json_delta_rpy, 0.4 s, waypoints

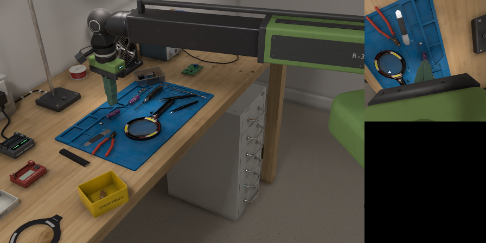R 521 712 60, 0 0 -100, 78 63 0, 0. Camera -670 744 748, 81 -17 -55, -23 -97 -4

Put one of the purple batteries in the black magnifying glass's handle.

{"arm": {"position": {"x": -2.5, "y": 4.5, "z": -0.1}, "rotation": {"roll": 0.2, "pitch": 0.4, "yaw": -1.0}, "grip": 0.22}}
